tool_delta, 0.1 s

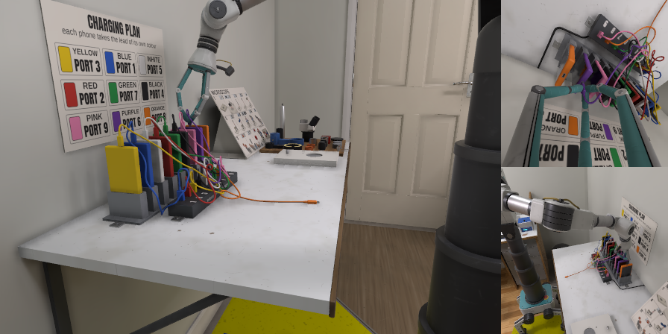R -182 100 966, -27 94 -18, -24 -25 -94, 0, tips 0 -9 195, 3 3 199, -3 4 198. Base. Camera 286, 0 25 97, 100 2 0

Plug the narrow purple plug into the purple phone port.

R500498501500500500567t500532485i455472467m544472468 B500500500
